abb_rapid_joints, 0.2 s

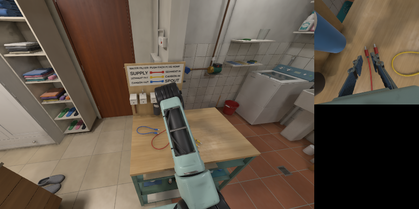R joints -7 57 -20 80 -6 27 54, 689 -151 61, 28 -34 -90, -77 -63 0, 31. Torso joints 430. Base. Head -9 35. Camera 7 122 743, 80 -12 -58, -15 -99 0
MoveAbsJ [-6.9,57.4,-19.8,80.2,-6.1,26.8,54.2], vmax, fine, tool0;
g_MoveTo 30.8;
Set_torso [430.0];
Set_base [0.0,0.0,0.0];
Set_head [-8.6,35.5];

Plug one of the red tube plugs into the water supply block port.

MoveAbsJ [-6.4,59.4,-19.6,78.8,-5.9,25.9,54.2], vmax, fine, tool0;
Set_base [-0.2,0.0,0.0];
Set_head [-8.6,35.4];
